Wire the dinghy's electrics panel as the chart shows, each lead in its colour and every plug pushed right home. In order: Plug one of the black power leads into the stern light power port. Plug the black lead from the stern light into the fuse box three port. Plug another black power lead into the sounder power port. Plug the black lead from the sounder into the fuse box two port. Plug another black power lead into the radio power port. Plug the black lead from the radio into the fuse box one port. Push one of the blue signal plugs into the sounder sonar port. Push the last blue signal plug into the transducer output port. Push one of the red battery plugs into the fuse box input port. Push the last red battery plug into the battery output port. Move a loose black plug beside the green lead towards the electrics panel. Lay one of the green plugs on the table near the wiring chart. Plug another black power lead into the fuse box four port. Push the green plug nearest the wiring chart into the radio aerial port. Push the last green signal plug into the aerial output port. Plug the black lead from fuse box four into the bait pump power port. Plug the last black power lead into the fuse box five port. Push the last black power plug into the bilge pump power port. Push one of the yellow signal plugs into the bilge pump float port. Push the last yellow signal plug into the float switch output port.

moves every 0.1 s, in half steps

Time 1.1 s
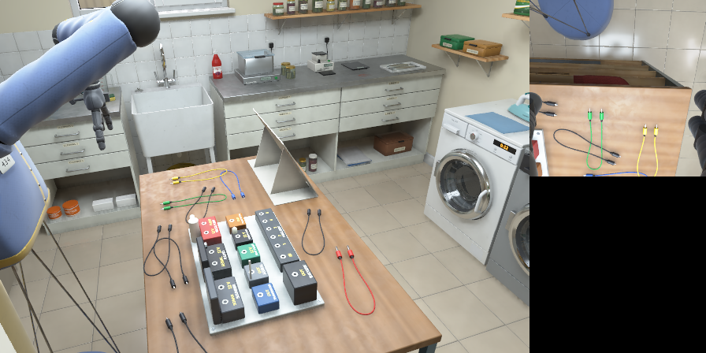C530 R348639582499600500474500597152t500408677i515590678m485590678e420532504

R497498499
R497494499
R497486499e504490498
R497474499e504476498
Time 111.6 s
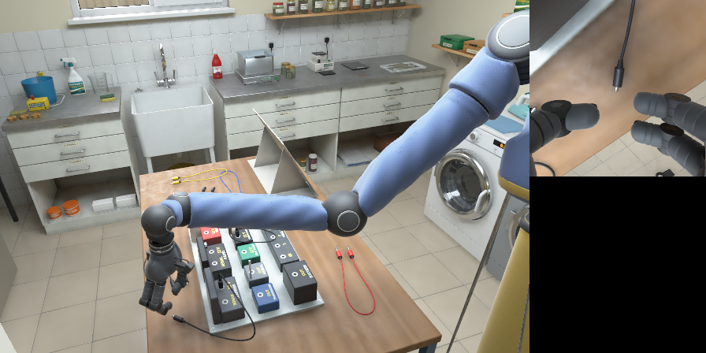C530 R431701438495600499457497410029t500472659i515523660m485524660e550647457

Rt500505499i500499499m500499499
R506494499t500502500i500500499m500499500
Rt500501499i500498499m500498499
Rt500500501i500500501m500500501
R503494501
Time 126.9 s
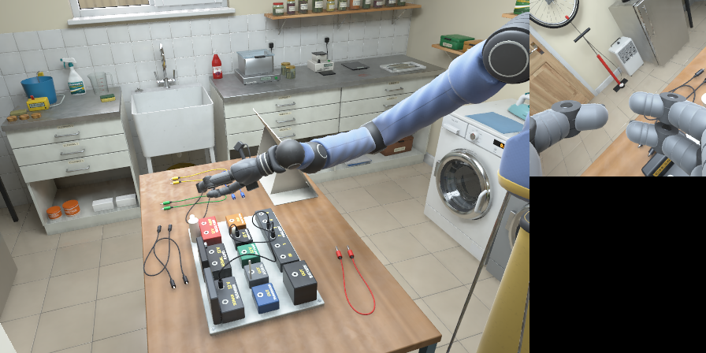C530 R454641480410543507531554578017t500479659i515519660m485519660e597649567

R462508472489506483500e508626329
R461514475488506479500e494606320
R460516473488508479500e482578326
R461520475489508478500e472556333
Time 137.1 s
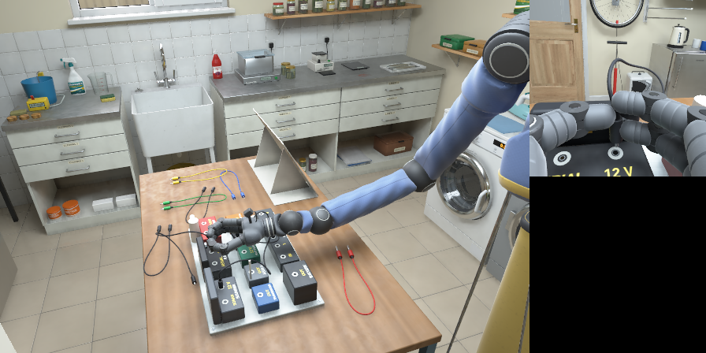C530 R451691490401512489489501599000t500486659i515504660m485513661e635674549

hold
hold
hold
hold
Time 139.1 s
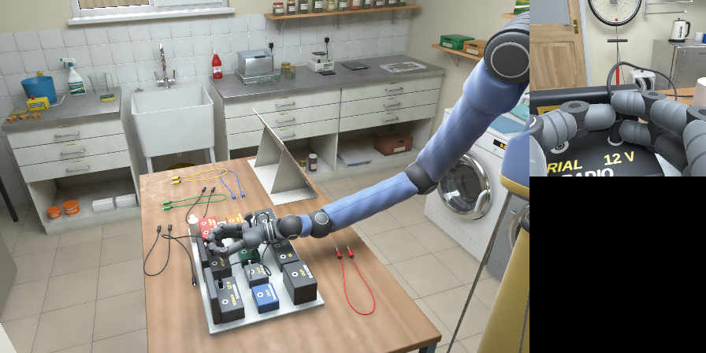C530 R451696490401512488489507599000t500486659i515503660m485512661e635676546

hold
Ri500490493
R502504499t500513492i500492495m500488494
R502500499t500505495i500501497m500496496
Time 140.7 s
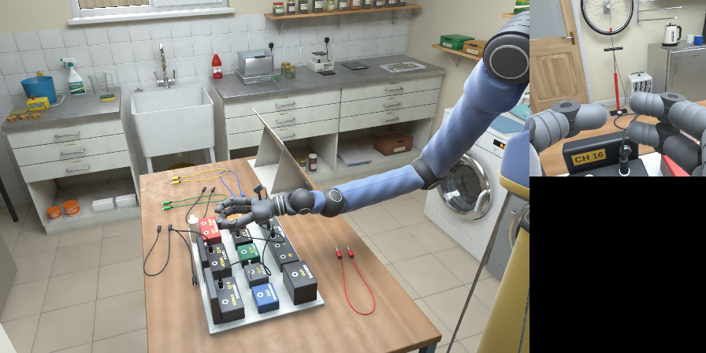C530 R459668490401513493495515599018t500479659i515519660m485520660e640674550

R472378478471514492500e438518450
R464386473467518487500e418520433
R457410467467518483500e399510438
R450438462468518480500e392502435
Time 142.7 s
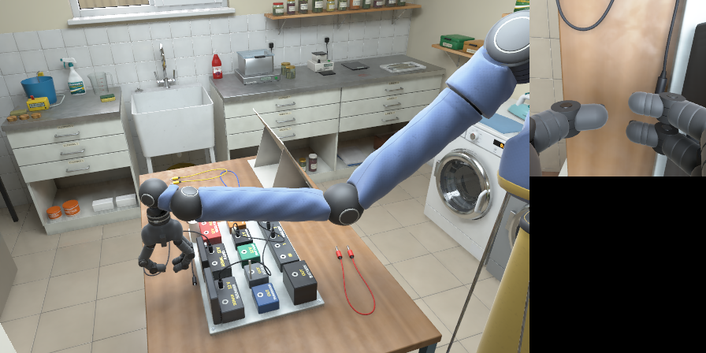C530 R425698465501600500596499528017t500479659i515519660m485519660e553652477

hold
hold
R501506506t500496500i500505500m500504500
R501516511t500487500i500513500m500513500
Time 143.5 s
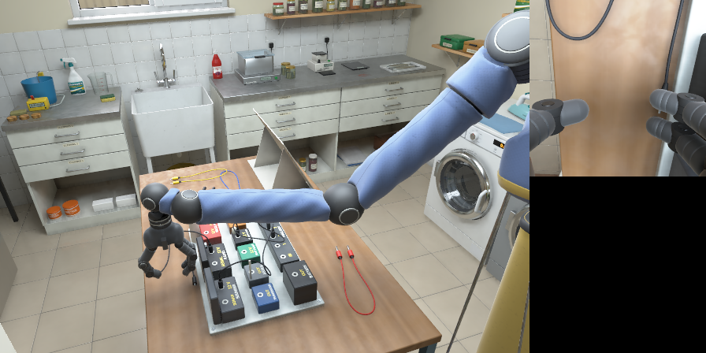C530 R425704469500600500596500528066t500456671i515544674m485544674e554653477

R501518511t500470506i500527504m500527504
R502520508i500520501m500520501
R504520505
R503518501
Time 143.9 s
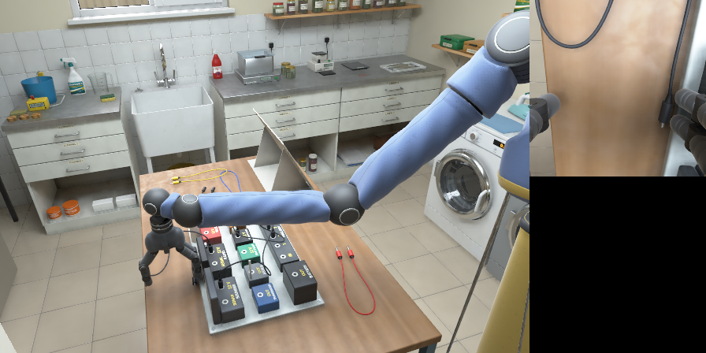C530 R424709471500600500596500528121t500427677i515570679m485570679e554653477

R497512499i500503499
R492506497i500503499m500503499
R489506496
R487506495
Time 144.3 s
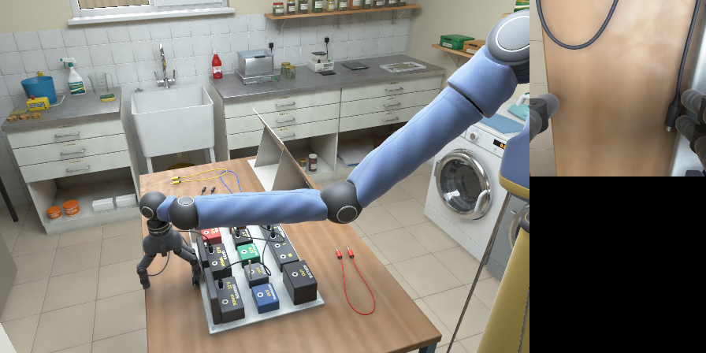C530 R423711470502600501596498528128t500426677i515577677m485577677e551650476

Ri500496501m500497501
Ri500492502m500493502
Ri500490503m500491503
Ri500489503m500489503
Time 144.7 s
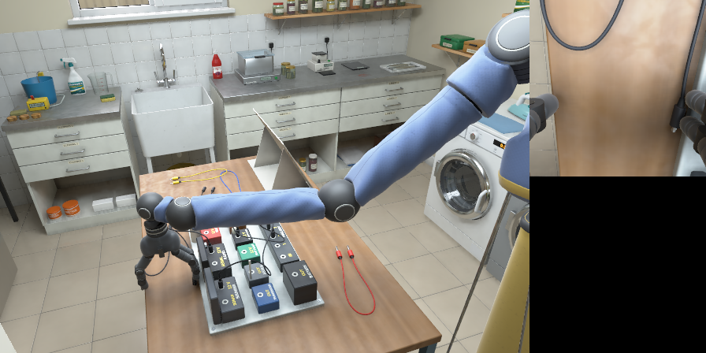C530 R422711470503600501596497528131t500426677i515579676m485579677e550649475

R500500500i500488503m500488503
R497498499i500487503m500487503
R496494495i500493502m500491502
R490492494i500501500m500494501
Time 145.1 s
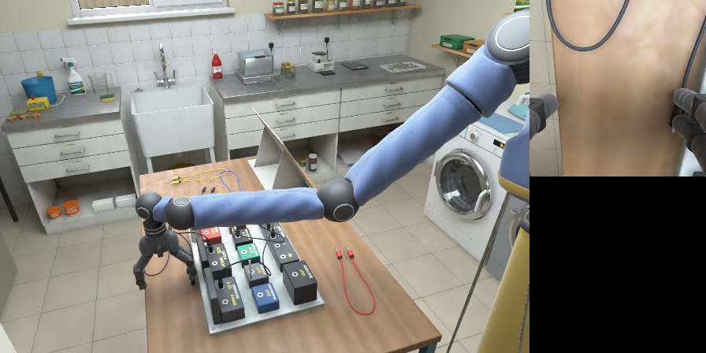C530 R420711470502600500596498528122t500426677i515568679m485572678e549648475

R485494492i500504499
R480496492i500504499
R480498490
R478496491m500501500
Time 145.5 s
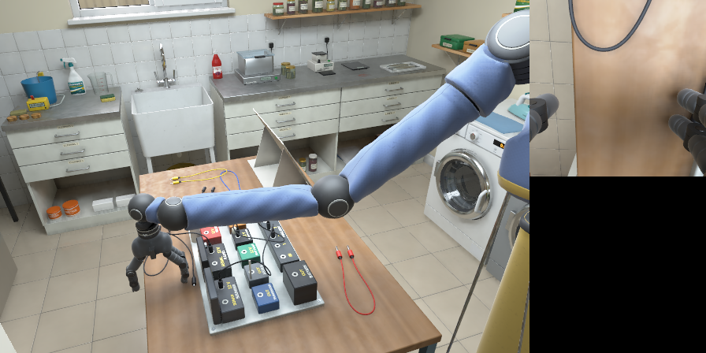C530 R415711468501600500596499528121t500426677i515572678m485568679e545644473

R480494492m500504499
R479492493
R479492493m500503499
R479492493m500502500
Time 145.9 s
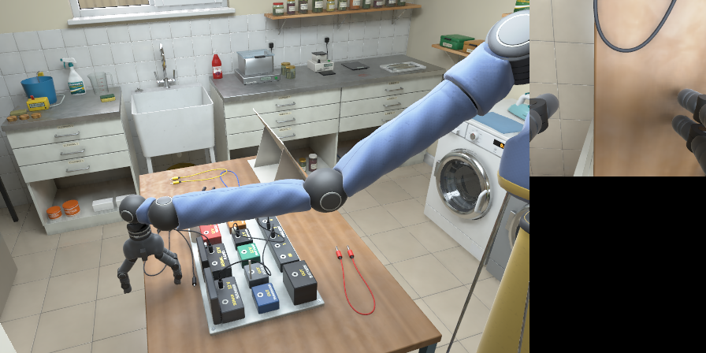C530 R409711466501600500596499528123t500426677i515572678m485572678e540637471

R484494495
R492494497
hold
hold
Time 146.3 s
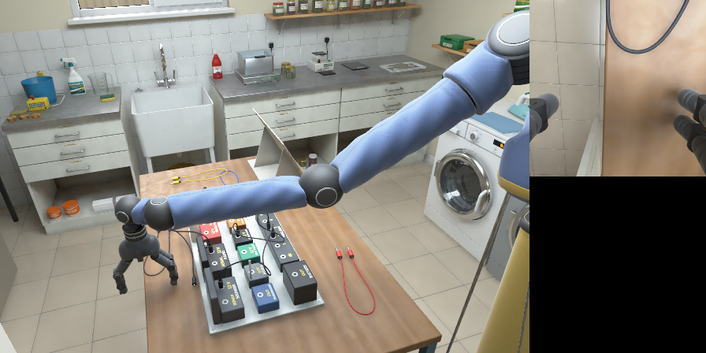C530 R407711466500600500596500528124t500426677i515572678m485573678e537633470

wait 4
R504494500
hold
hold
R514482511
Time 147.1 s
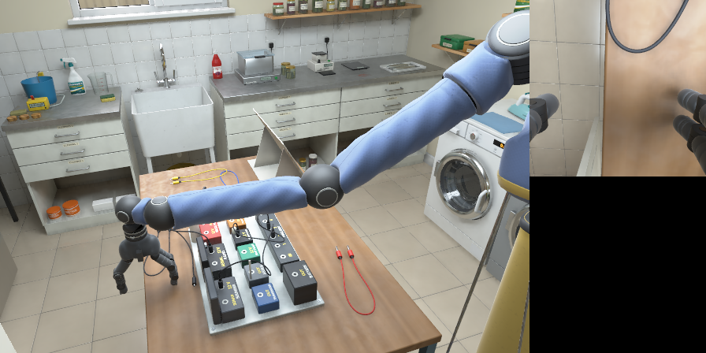C530 R407711466500600500596500528124t500426677i515572678m485573678e537633470

R523472520
R531476527
R536484532
R540492532
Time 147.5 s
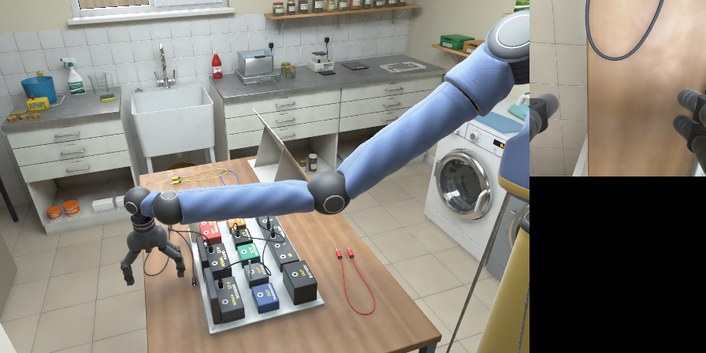C530 R413706471500600500596500528124t500426677i515572678m485573678e544642474

R539496530
R536498527
R529496523
R518496514
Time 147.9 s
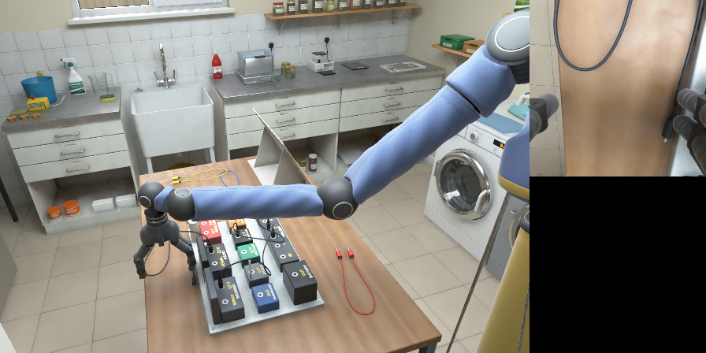C530 R420706477500600500596500528124t500426677i515572678m485573678e550649479

R508496503
hold
hold
R503504501
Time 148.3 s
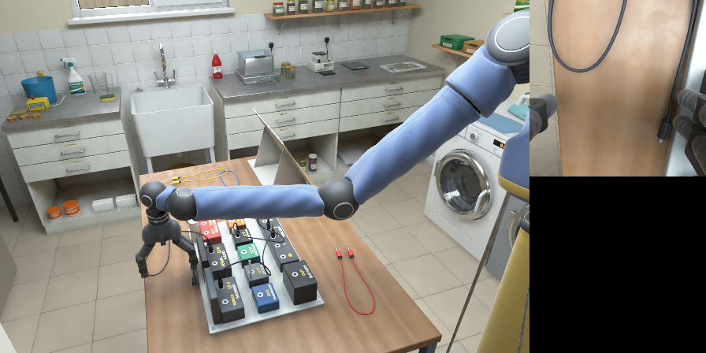C530 R421706477500600500596500528124t500426677i515572678m485573678e550650479

R504512503
R504514500
R504514498e496496497
R499510498e494494496
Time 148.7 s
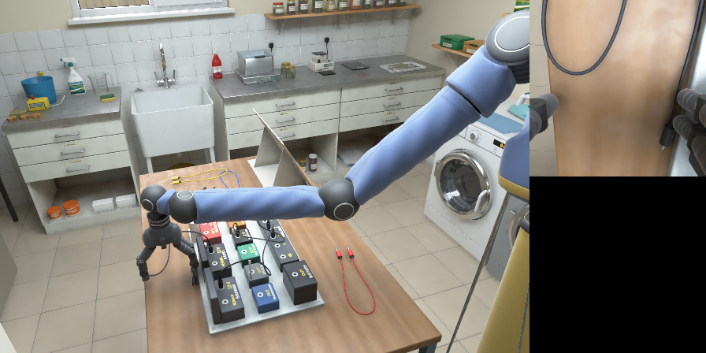C530 R421710477501600500596499528124t500426677i515572678m485573678e551650479

R495506498e486486494
R487500495e475474490
R481498494e470466488
R479496493e465460488
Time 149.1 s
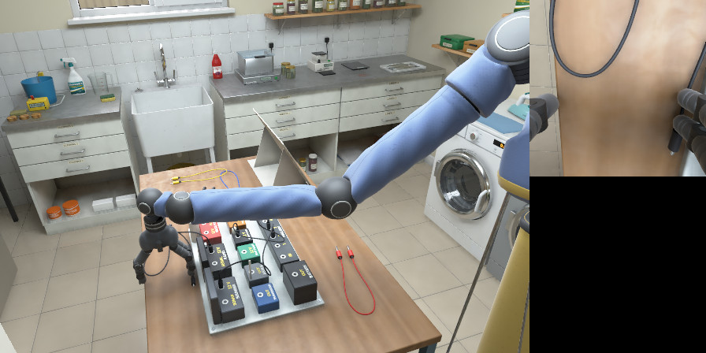C530 R418712476501600500596499528124t500426677i515572678m485573678e548647477

R476494492
R476494492
R478494491
R478494491
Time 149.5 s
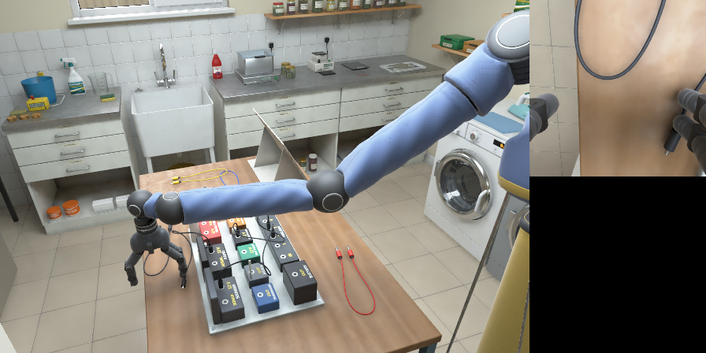C530 R411712475501600500596499528124t500426677i515572678m485573678e542640475

R475494490
R476492492
R479492494
R489494496
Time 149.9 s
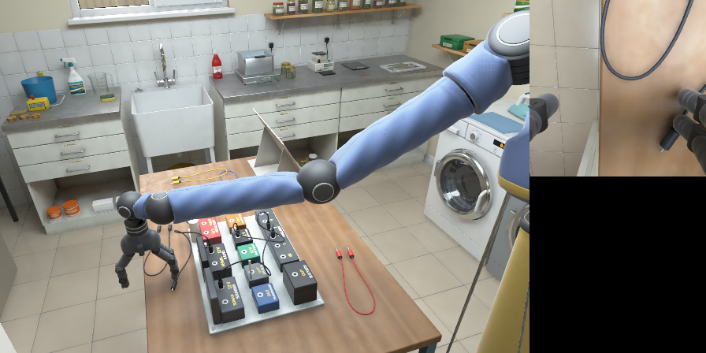C530 R405712473501600500596499528124t500426677i515572678m485573678e535631473

hold
hold
R507494501
hold
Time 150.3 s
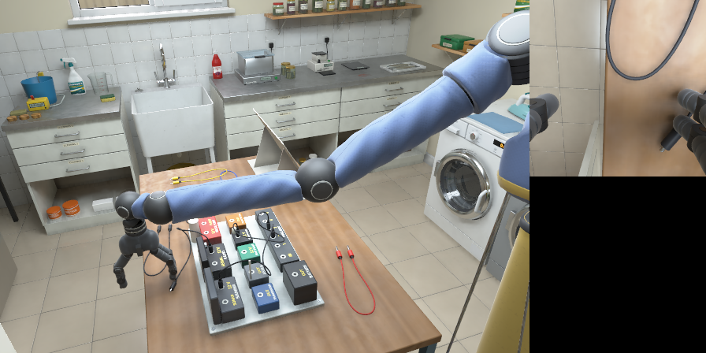C530 R405712473500600500596500528124t500426677i515572678m485573678e535630473

hold
R514474502501502502500t500505500i500497500m500496500
R527454500501506502500t500512500i500489500m500489500
R537460493501518502500m500489500
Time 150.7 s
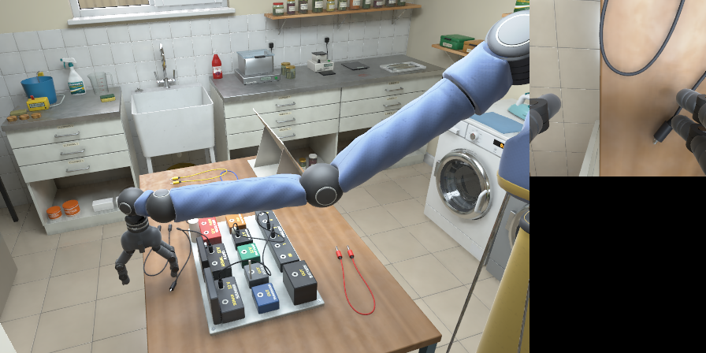C530 R407707473499600500596501526116t500431677i515569678m485569678e539636474

R540474482499528503500t500508500i500489500m500489500
R542484477499532503500t500504500i500489500m500488500e516518488
R542486477500534500500t500504500i500489500m500488500e512512488
R541484475500534500500t500505500i500489500m500488500e509510491
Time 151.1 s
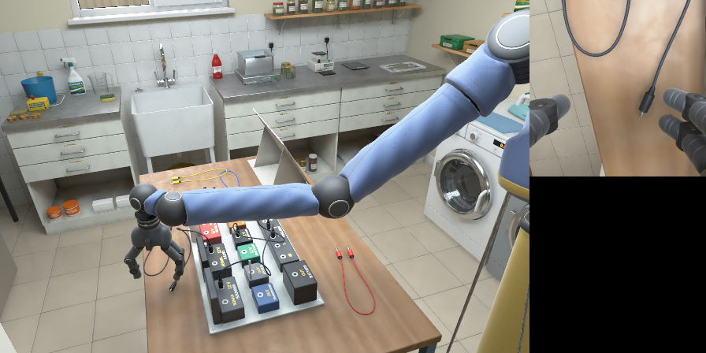C530 R416703468497600500600503503093t500439677i515555678m485554678e546644473

R541486475498532501500t500507500i500488495m500488494e508508494
R538484477499530503500t500508500i500488490m500488489e505504496
R535488481500526500500t500509499i500488484m500487483e499500498
R522492489499516498500t500510495i500489486m500489487e493492495
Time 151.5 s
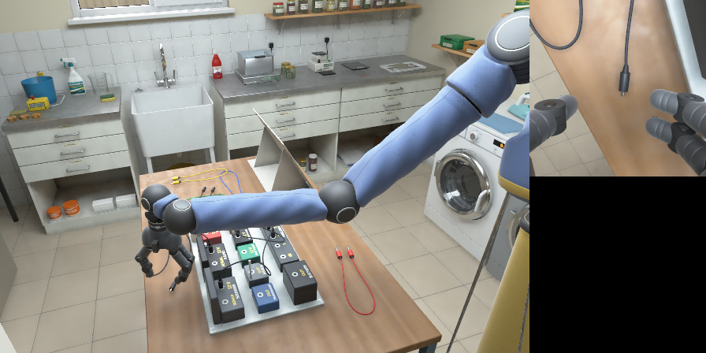C530 R424701463494600500598506481068t500448677i515539669m485538668e550649474

R507494496t500512489i500490491m500490492e488486490
Rt500512485i500489497m500490498e488486488
Rt500512486i500494499m500494499
Rt500509492i500495500m500495500
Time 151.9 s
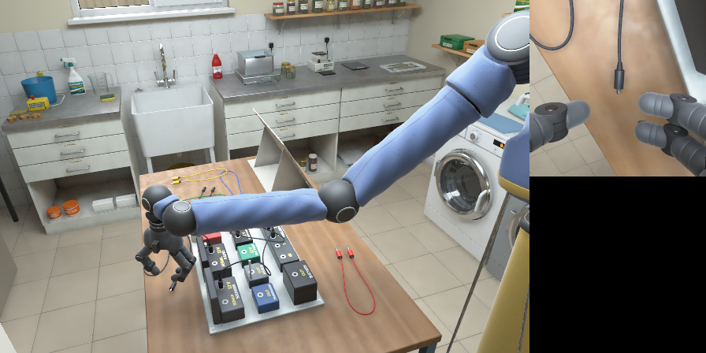C530 R424701463495600500597505478041t500463662i515527660m485527660e549648474

Rt500507497i500496500m500497500
R504494500t500506499i500497500
Rt500505500
Rt500505500
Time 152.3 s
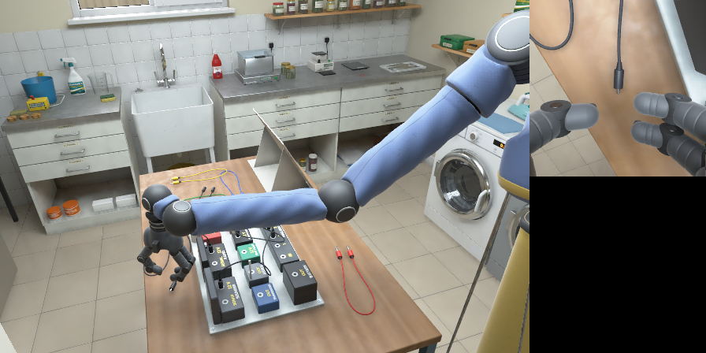C530 R424701463495600500597505478030t500472659i515524660m485524660e549648474

R504506507
R505524520501500497500
R507540528502500495500
R505546533502502495500
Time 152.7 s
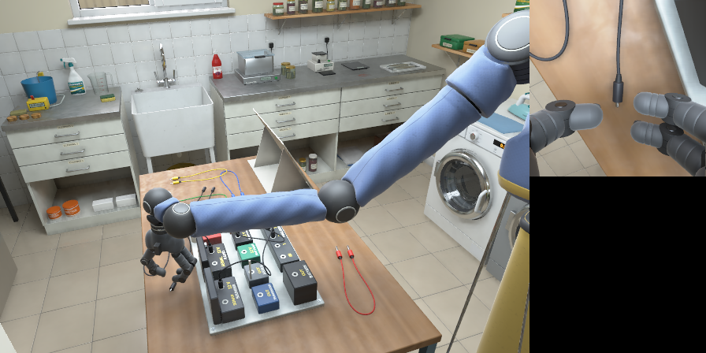C530 R425707466498600500598502478027t500475659i515524660m485524660e549648474

R504544527500502496500
R506536517
R506528508
R504522505
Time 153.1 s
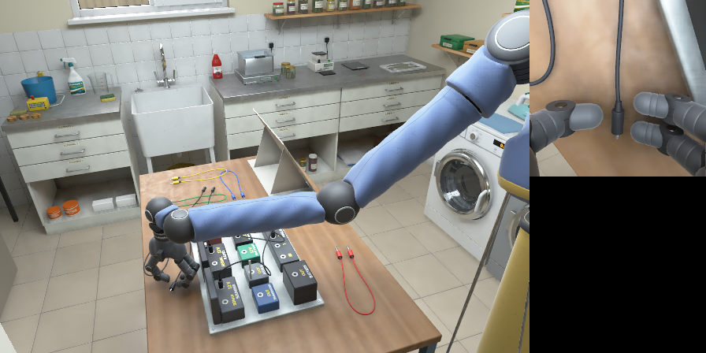C530 R425716470500600500597500478026t500475659i515524660m485524660e549648471

R503514501
hold
R503500501502500499500
hold
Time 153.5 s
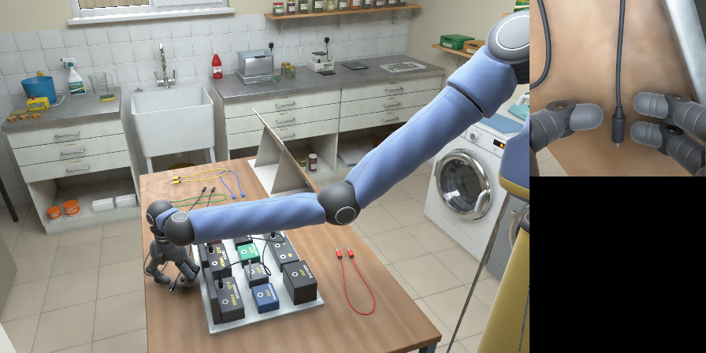C530 R425718471500600500597500478026t500475658i515523660m485523660e549647470

hold
Rt500503500i500495500m500495500
hold
Rt500503500
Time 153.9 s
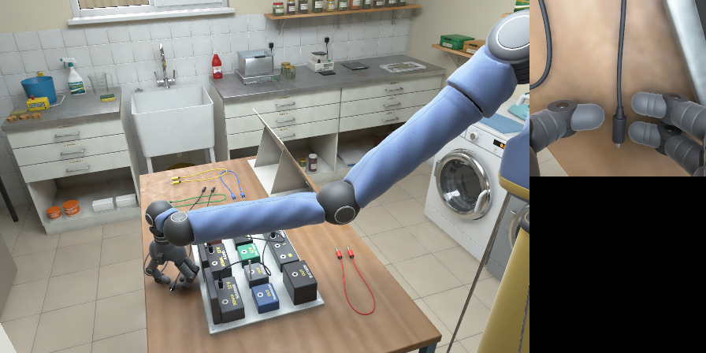C530 R425718471500600500597500478021t500477658i515520660m485520660e548647470

Rt500503500i500496500m500496500
Rt500503501i500496501m500496501
Rt500503501i500496501m500496501
Rt500504501i500496501m500496501
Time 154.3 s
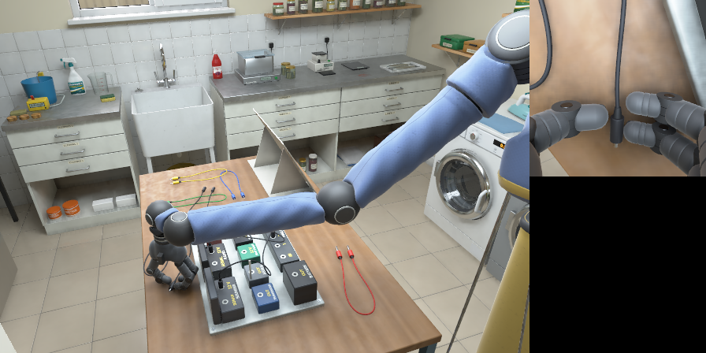C530 R425718471500600500597500478014t500480658i515516660m485516660e548647470

R504500500t500504500i500495500m500495500
Rt500504500i500495500m500495500
R504500500t500499500i500495500m500499500
Ri500495500m500501500
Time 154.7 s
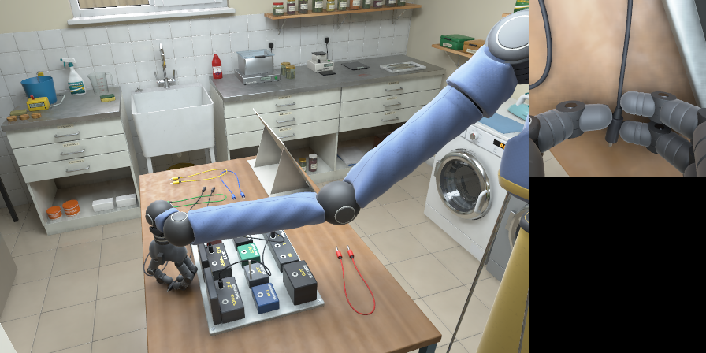C530 R425718471500600500597500478007t500483659i515511660m485513660e548647470

Ri500495500
Ri500495500
Ri500495500
Ri500495500
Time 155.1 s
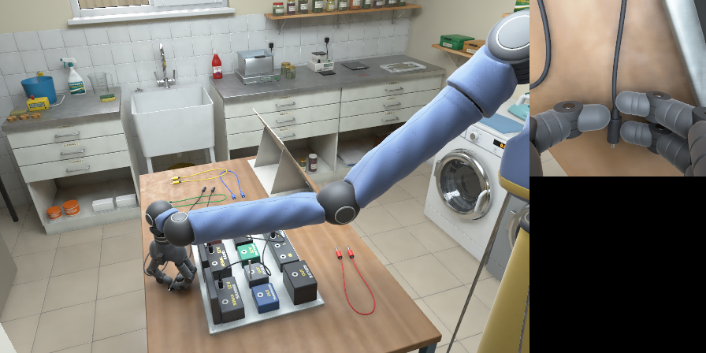C530 R425718471501600500597500478006t500481658i515507660m485514660e548647470

Rt500503500i500499500m500499500
Rt500508497i500496497m500494498
Rt500513494i500492495m500490496
Rt500514493i500490494m500489495
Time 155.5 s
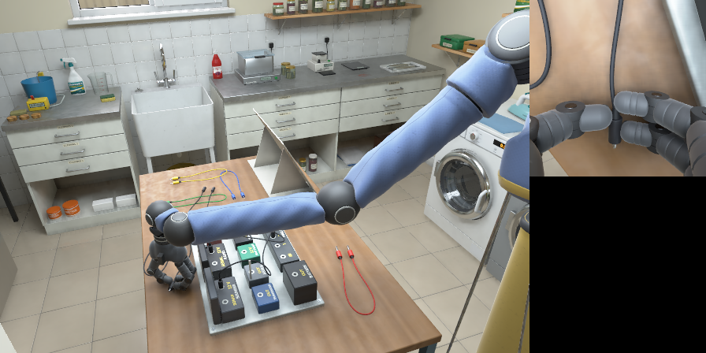C530 R425718471501600500597500478003t500484658i515506659m485513659e548647470

Rt500513493m500489495
hold
Ri500491495m500488495
hold
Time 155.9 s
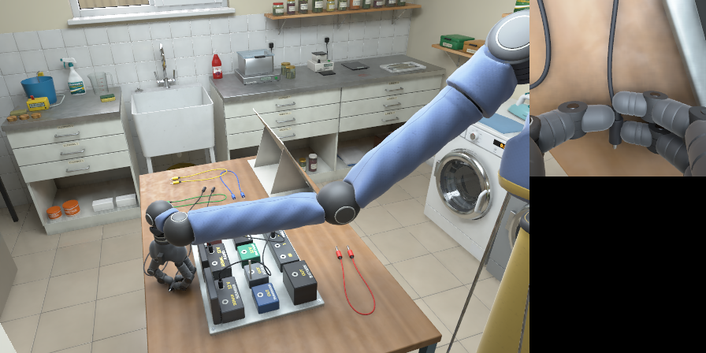C530 R425718471501600500597499478001t500485657i515504659m485513659e548647470

hold
hold
hold
hold
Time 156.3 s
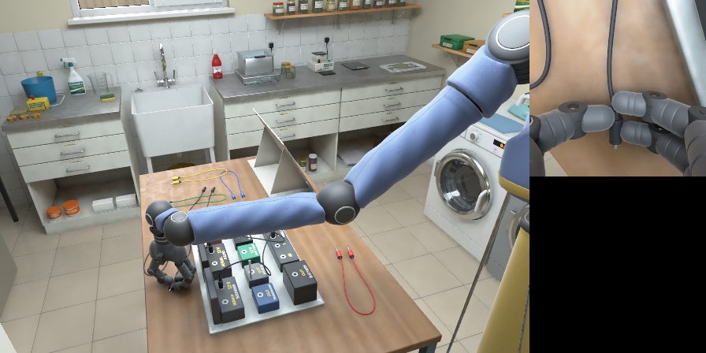C530 R425718471501600500597499478001t500485657i515504659m485513660e548647470

hold
hold
hold
hold
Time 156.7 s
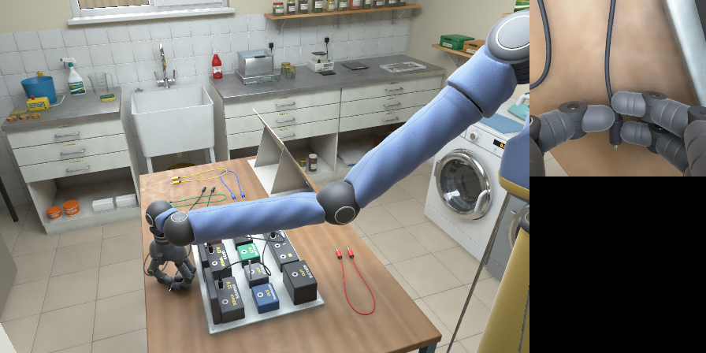C530 R425718471501600500597500478000t500486657i515503659m485513660e548647470

hold
hold
hold
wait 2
R503490501
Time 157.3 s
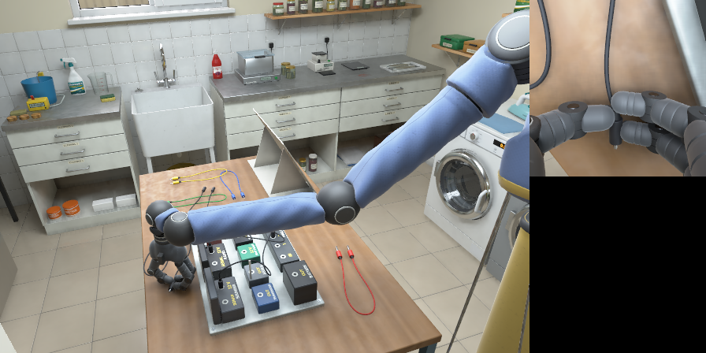C530 R425718471501600500597499478000t500485657i515503659m485513660e548647470

R502478499
R502464499t500511494
R500454500t500509496i500494497m500490496
R501448502t500510495m500490495
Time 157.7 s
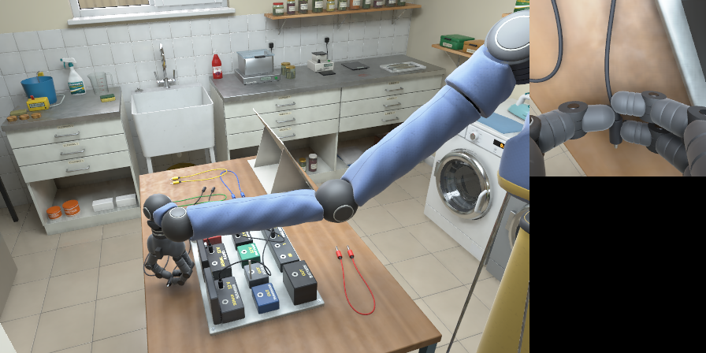C530 R424711470500600501597500478000t500485658i515503659m485513661e548647472

R500444500t500509496
R500446500t500510495i500493496m500489495
R499446503t500511494i500492495m500488494
R504444503500498504500t500513492i500491494m500487493
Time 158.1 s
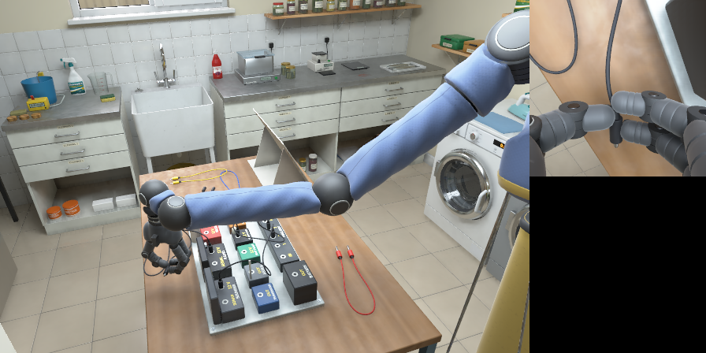C530 R424700470500600501597501478000t500486658i515503659m485513661e546645478

R509438505501494511500i500490494m500486493
R517420507503488519500t500512493i500491495m500487493
R522402509503482530500t500513492i500490494m500486493e540540550
R530390512508476534500e546542558
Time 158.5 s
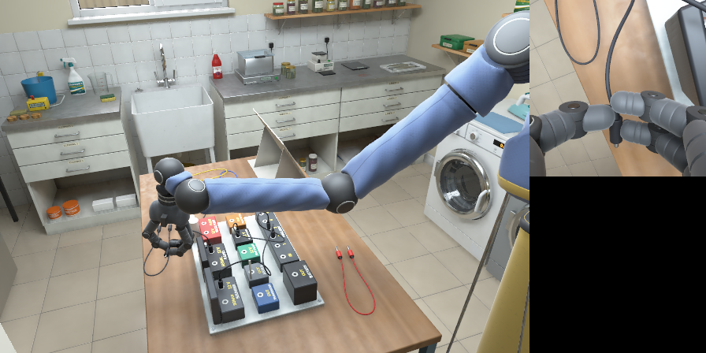C530 R427682472481598503598519489000t500486658i515503659m485513661e552652490

R538386515512472534500e543532566
R551394517518470531500t500514492e545526578
R562410523521468530500e549524587
R573430527526466530500e560526595
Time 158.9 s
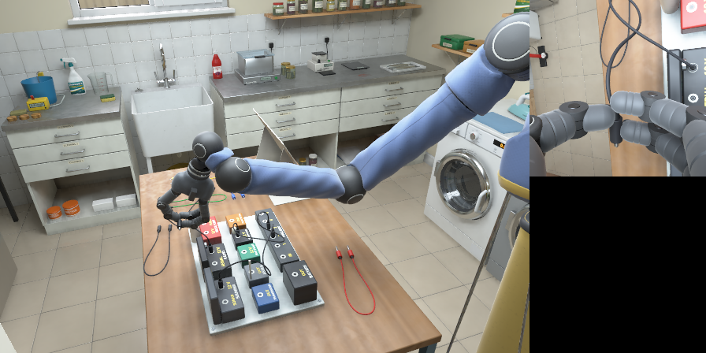C530 R438660476456589510589542517000t500486658i515502659m485513661e563658510

R580450527530468530500
R580468527531470527500
R578480527531472527500e578514586
R575490526531472527500e579510584
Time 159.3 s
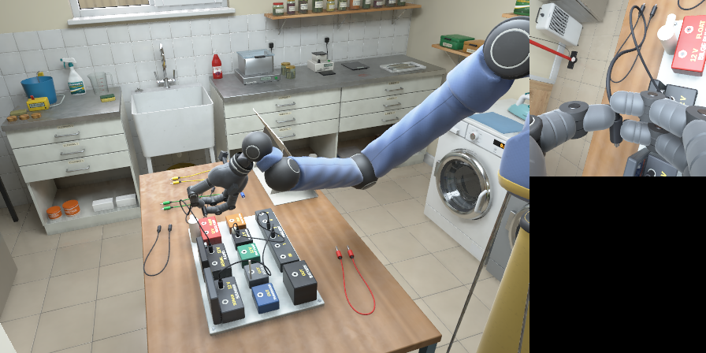C530 R455654482435574516572552547000t500486659i515502659m485513661e579660535

R577494525531472527500e582510576
R577496525531474527500e599526556
R576496523531474527500e629548528
R574496524531476527500e656564506
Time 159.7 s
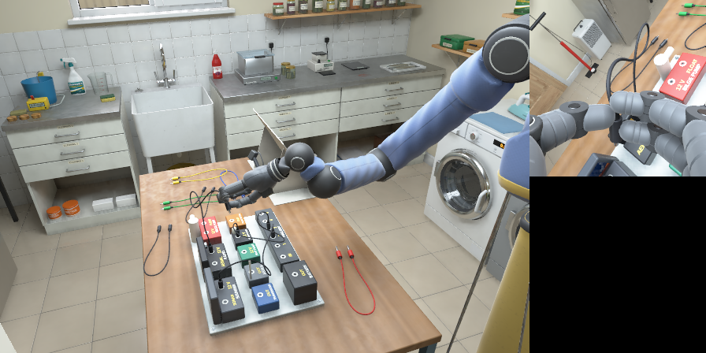C530 R470654487419556516549550572000t500486659i515502659m485512661e600663551

R574496524530478525500e670560501
R572498520528478524500e675552494
R575504521528478526500e693542494
R580514523527476529500e706522502
